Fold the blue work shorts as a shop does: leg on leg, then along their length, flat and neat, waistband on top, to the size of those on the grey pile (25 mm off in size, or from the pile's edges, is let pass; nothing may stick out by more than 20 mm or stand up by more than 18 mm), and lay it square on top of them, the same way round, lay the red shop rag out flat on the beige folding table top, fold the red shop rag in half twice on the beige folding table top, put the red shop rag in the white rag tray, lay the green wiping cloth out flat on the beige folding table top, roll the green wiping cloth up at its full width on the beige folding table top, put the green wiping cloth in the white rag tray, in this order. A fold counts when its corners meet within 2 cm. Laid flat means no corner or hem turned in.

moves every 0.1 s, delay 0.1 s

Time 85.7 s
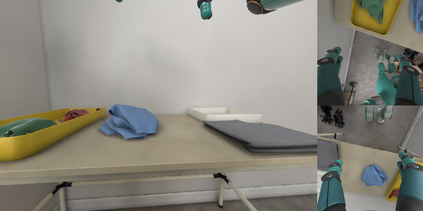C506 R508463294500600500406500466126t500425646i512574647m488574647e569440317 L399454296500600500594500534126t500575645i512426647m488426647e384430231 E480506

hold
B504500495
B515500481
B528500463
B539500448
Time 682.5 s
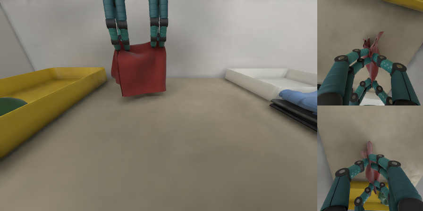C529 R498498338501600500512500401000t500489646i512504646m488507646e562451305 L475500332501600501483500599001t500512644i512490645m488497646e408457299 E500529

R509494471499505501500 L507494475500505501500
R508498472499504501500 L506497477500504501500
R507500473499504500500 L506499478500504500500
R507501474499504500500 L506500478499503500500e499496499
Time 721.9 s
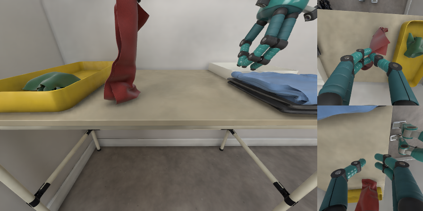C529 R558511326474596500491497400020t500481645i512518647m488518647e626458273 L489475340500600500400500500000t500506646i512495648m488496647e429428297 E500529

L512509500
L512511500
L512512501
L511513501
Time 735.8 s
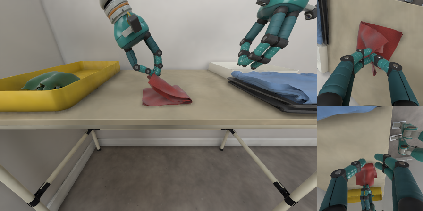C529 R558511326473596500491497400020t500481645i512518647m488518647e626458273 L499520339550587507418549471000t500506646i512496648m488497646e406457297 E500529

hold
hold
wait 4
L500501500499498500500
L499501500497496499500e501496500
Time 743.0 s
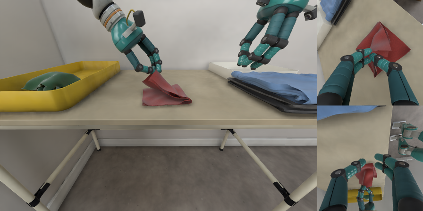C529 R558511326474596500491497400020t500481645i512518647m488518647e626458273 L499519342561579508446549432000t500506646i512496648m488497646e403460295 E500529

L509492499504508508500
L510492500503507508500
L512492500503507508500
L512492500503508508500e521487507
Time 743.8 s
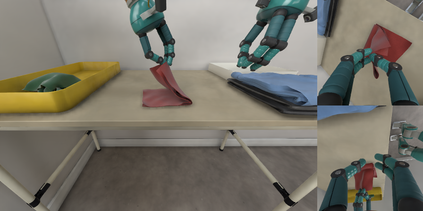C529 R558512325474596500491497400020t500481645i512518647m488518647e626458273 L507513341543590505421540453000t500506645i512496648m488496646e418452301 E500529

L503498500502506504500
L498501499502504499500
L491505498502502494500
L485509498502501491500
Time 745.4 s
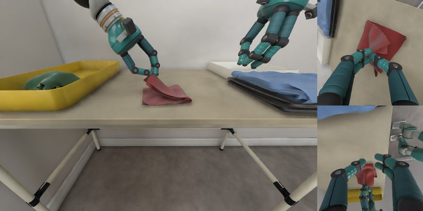C529 R558510326474596500492498400020t500481645i512518647m488518647e626458273 L497521340561579508431558457000t500506645i512496648m488496646e400461294 E500529

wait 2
L500500500499499500500
L501500500498497500500
L501500500497496500500
L501500499497495499500
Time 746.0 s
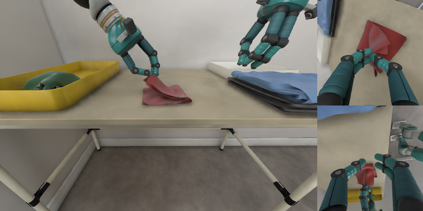C529 R558511326474596500491497400020t500481645i512518647m488518647e626458273 L497521340561579508432557455000t500506645i512496648m488496646e401461294 E500529

L501500499496494499500
L501500500495494500500
L501499500495494499500
L501499500496494499500
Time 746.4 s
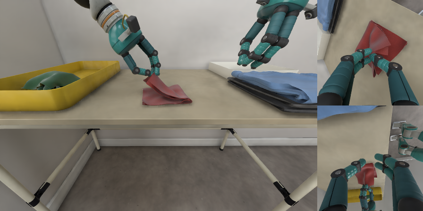C529 R558511326474596500492497400020t500481645i512518647m488518647e626458273 L498521340561579508436555446000t500506645i512496648m488497646e401461294 E500529

L501500500496494499500
L502500500495494499500
L502500500495494499500
L501500500496494500500
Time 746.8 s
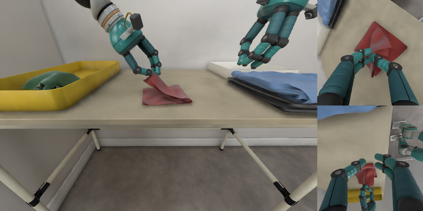C529 R558511326474596500492497400020t500481645i512518647m488518647e626458273 L498521339561579508443551436000t500506645i512496648m488497646e401460295 E500529

L501500499496494500500
L501500499496494499500
L501500500496495499500
hold
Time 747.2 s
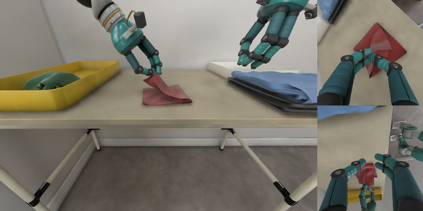C529 R558511326474596500492497400020t500481645i512518647m488518647e626458273 L499521339561579509449548428000t500506645i512496648m488497646e401460295 E500529

L500500500499499500500
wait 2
Lt500487493i500511494m500509496
Lt500497497i500501497m500499498
Lt500509500i500490499m500489500
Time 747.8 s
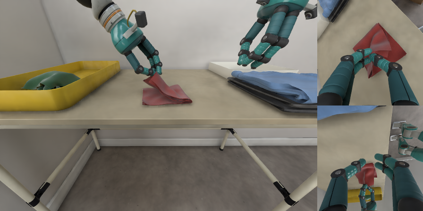C529 R558511326474596500491497400020t500481645i512518647m488518647e626458273 L499521339561579509451546426000t500506645i512496648m488497646e402460295 E500529

Lt500513500i500487499m500486500
Lt500514501i500486500m500486501
Lt500508501i500492500m500492501
Lt500502500
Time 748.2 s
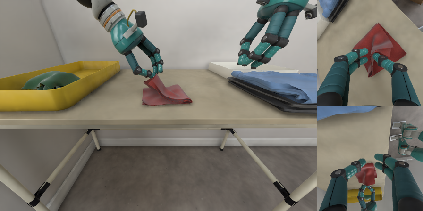C529 R558511326474596500491497400020t500481645i512518647m488518647e626458273 L499521339561579509451546426015t500517645i512485646m488485646e402460295 E500529

hold
hold
hold
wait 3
L498498500501501501500
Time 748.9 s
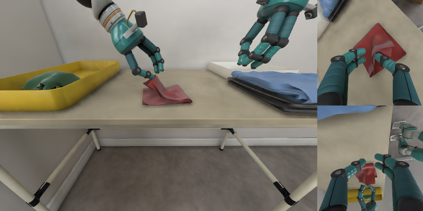C529 R558511326474596500491497400020t500481645i512518647m488518647e626458273 L499521339561579509451546426021t500519645i512482646m488482647e402460295 E500529

L496495500502503502500
L493492499503505504500e499490498
L490490499503506505500
L489489499503507505500
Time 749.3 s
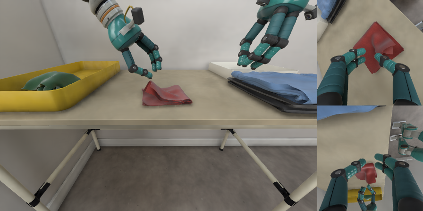C529 R558511326473596500491498400020t500481645i512518647m488518647e626458273 L496518339558581508445546430021t500519645i512482646m488482647e401458294 E500529

L488491498504508505500
L489489499504507505500
L489490499503506505500
L491492499503505504500
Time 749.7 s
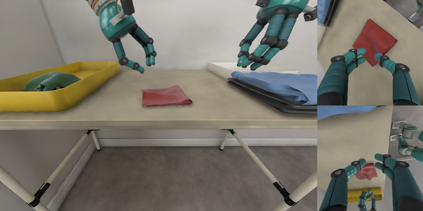C529 R558511325473596500492497400020t500481645i512518647m488518647e626458273 L491515338553585507435546439021t500519645i512482646m488482647e400455293 E500529

L494494499502504503500
L497496499501503502500
L499499500
hold
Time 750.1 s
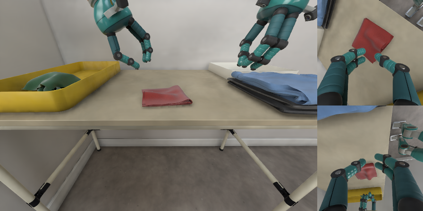C529 R558511326473596500492497400020t500481645i512518647m488518647e626458273 L489512338550587507430545444021t500519645i512482646m488482647e399453292 E500529

hold
L502500499499497501500t500496500i500504500m500505500
L503501498497494503500t500495500i500505500
L505501496496492505500m500506500
L505501496495490506500t500499500i500501500m500501500
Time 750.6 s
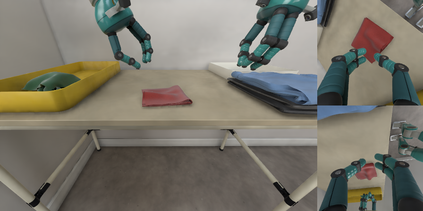C529 R558511326474596500491497400020t500481645i512518647m488518647e626458273 L489513338548588507431542440015t500516645i512484646m488484647e400452293 E500529

L506501496494489507500t500495499i500503499m500504499e514488506
L505503496493488508500t500498500i500502500m500501500
L506504496493487508500t500495498i500504499m500505498
L505505496494487508500t500501500i500501500m500500501
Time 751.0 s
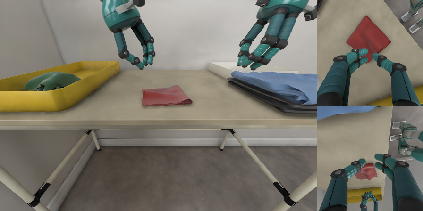C529 R558511326474596500492497400020t500481645i512518647m488518647e626458273 L491513336537593506439529426008t500512645i512487646m488488646e406447295 E500529

L505505496494488508500m500499500
L505507497493488507500i500499501m500498501
L505508497493487507500t500501501
L504508498493487508500
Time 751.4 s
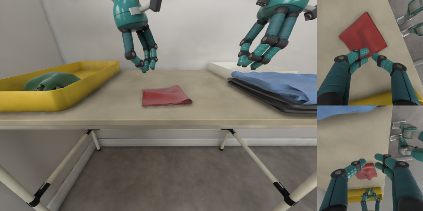C529 R558511326474596500491498400020t500481645i512518647m488518647e626458273 L493516334525597502452514413008t500513645i512488646m488488647e414445299 E500529

L503508499494487508500
L503509499494488508500e520498506
Re500498500 L503510499493488507500
L502511499493487507500
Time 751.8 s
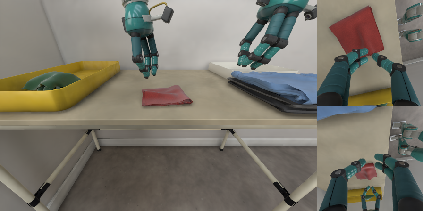C529 R558511326474596500492497400020t500481645i512518647m488518647e626458273 L495520333513599496469500405009t500513645i512488647m488488647e423445301 E500529

L502511500494487508500
L501513500494488508500
L501515501496493505500
L500517501
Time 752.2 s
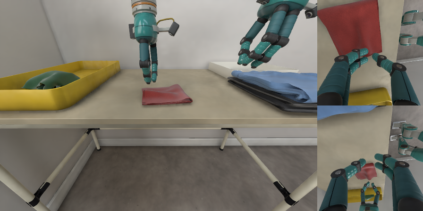C528 R555503323474596500493497400020t500481645i512518647m488518647e624449271 L493517329503599488490488401009t500513645i512488647m488488647e429439300 E500529

L499518501500499500500
L499516501
L500513502
L499510502e503503501
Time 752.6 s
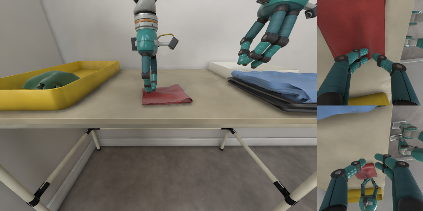C528 R555503323474596500493497400020t500481645i512518647m488518647e624449271 L492524330502599486493486401009t500513645i512488647m488488647e430444301 E500529

hold
L500501500
hold
hold
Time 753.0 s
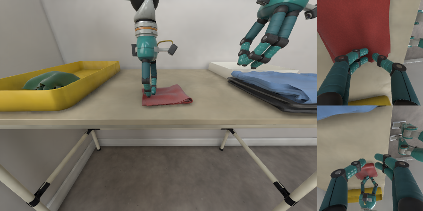C529 R558511326474596500492497400020t500481645i512518647m488518647e626457273 L495535334502599486492487401009t500513645i512488647m488488647e433452305 E500529

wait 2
L500500500
L500501500
L500502500
L500502500
L500502500
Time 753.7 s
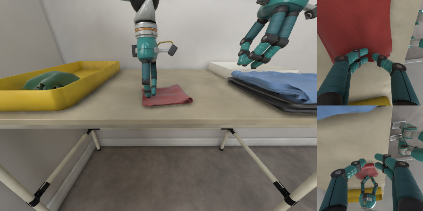C529 R558511326474596500492497400020t500481645i512518647m488518647e626457273 L495535334502599486492487401009t500513645i512488647m488488647e433453305 E500529

L500502499
L500502499
L500502500
L500502500
hold
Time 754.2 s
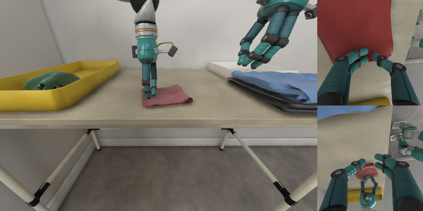C529 R558511326474596500491497400020t500481645i512518647m488518647e626457273 L495536334502599487492487401008t500513645i512488647m488489646e433453305 E500529

hold
L500497500
L501493500
L501490501499501500500
L501488501
L502489500502500501500
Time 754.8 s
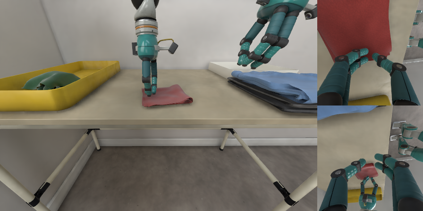C529 R558511326474596500491497400020t500481645i512518647m488518647e626457273 L495533334502599486491486401008t500513645i512488647m488488647e433452305 E500529

L504490499505500501500
L509490499505500501500
L514491499505500501500
L516494498505500501500
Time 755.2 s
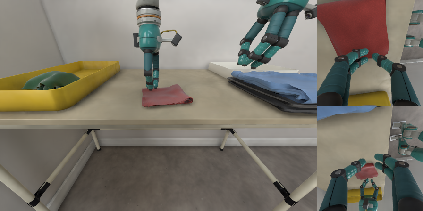C529 R558510326474596500492497400020t500481645i512518647m488518647e626457273 L497528334501600491491491401008t500513645i512488647m488488647e434448305 E500529

L516495498505500500500
L514497498504500500500
L511499499503500500500e511495500
L507500500
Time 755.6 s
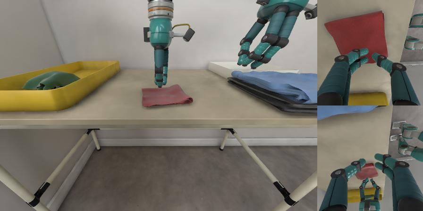C529 R558511326474596500491497400020t500481645i512518647m488518647e626457273 L504526333500600498491498400008t500513645i512488647m488488647e439446304 E500529

hold
L500499500500500500500
hold
L499500499t500504500i500496500m500496500
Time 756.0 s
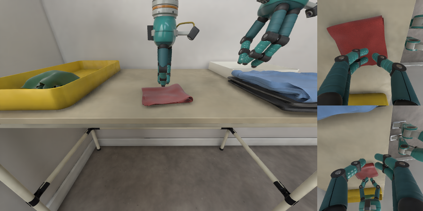C528 R555502323473596500493498400020t500481645i512518647m488518647e624449271 L503518330500600500492500400008t500513645i512488647m488488647e439437300 E500529

L496500497502499500500t500511500i500489500m500489500
L492500495505497500500
L490502492508495501500
L488503489509494501500
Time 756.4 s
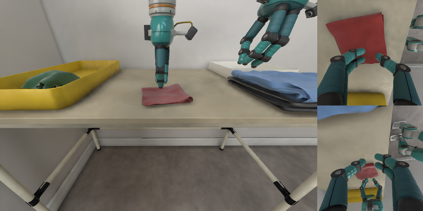C528 R555502323473596499493497400020t500481645i512518647m488518647e624449271 L501518328500600505495505400026t500522646i512479647m488479647e436435300 E500529

L488504488510494500500
L488505489511493500500
L490506490511493500500
L493506492509494500500
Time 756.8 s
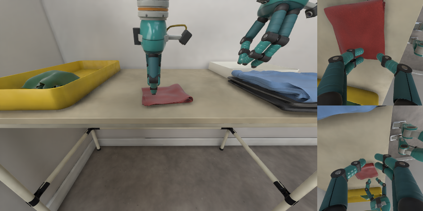C528 R555502323473596499493497400020t500481645i512518647m488518647e624449271 L496520323498598521505521402030t500524645i512477647m488477647e432430298 E500529

L495509494505497501500
L497511496502499501500
L498511497e503504502
L499509498
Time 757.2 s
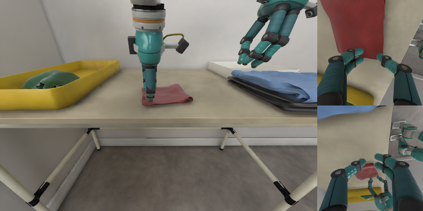C528 R555503323474596499493497400020t500481645i512518647m488518647e624449271 L493524321496596527509528404030t500524645i512477647m488477647e432429298 E500529

L499505500
hold
hold
L500500500
hold
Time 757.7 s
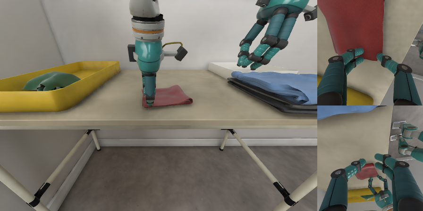C529 R558511325474596500492497400020t500481645i512518647m488518647e626457273 L496534324496596527508528404030t500524645i512477647m488477647e435439302 E500529

hold
L500501500
L500502500
hold
L500501501
L500501501
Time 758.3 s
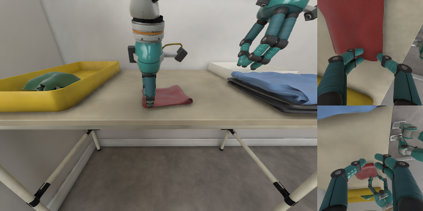C529 R558511326474596500492497400020t500481645i512518647m488518647e626457273 L496535324496596527508528404030t500524645i512477647m488477647e435439302 E500529

L500501500
L500501500
hold
L500501500
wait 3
L499501501
L498501501
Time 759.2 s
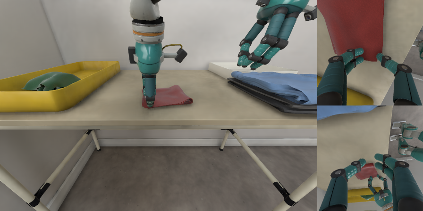C529 R558511326474596500491497400020t500481645i512518647m488518647e626457273 L496535324496596527508528404030t500524645i512477647m488477647e435440302 E500529

L497501501t500501501
L496501501
L495500501
L495501501
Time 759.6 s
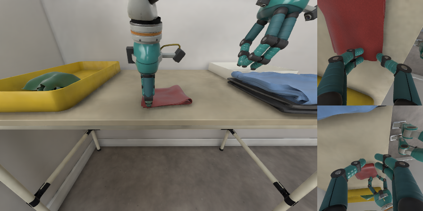C529 R558511326473596500491497400020t500481645i512518647m488518647e626457273 L494535325496596527508528404029t500523646i512477647m488477647e434440302 E500529

L496501501t500502501
L497501501t500502500
L497501501
hold
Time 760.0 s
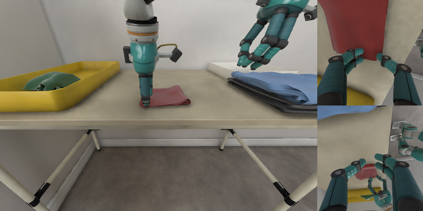C529 R558511326473596500491497400020t500481645i512518647m488518647e626457273 L493535325496596527508528404030t500523646i512477647m488477647e432440302 E500529

hold
Lt500502501
hold
Lt500503501
R497500503501500500500t500491500i500508500m500508500
R493501507502500499500t500483500i500517500m500516500
R488503511503499499500t500476500i500524500m500524500
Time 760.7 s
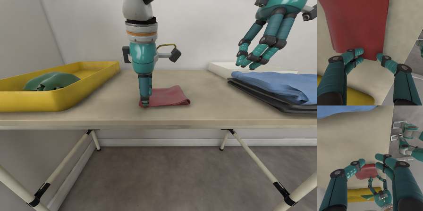C529 R557511326474596501491499400027t500477645i512521647m488521647e625457273 L493535325496596527508528404030t500524645i512477647m488477647e432440302 E500529

R482504515504499498500t500474500i500526500m500526500
R478504518504499498500
R476504519505499498500
R475505519505498497500
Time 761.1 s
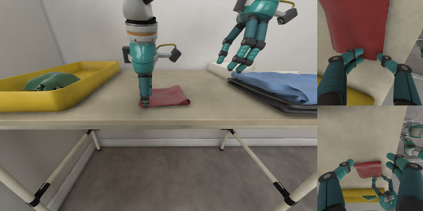C529 R549513334476597506493504400080t500451646i512548647m488548647e620459280 L493535325496596527508528404030t500524646i512477647m488477647e432440302 E500529

R475504520505498497500
R475504521506499498500
R475504520506499498500
R475504519506499498500i500501500
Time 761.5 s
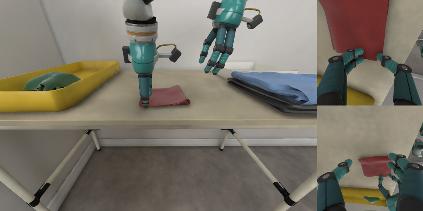C529 R538515343480597513496512401084t500449646i512550647m488550647e610462289 L493535325496596527508528404030t500524646i512477647m488477647e432440302 E500529

R475504519505499498500
R474504519505499497500
R472504519504499497500e470499516
R470503520503499497500
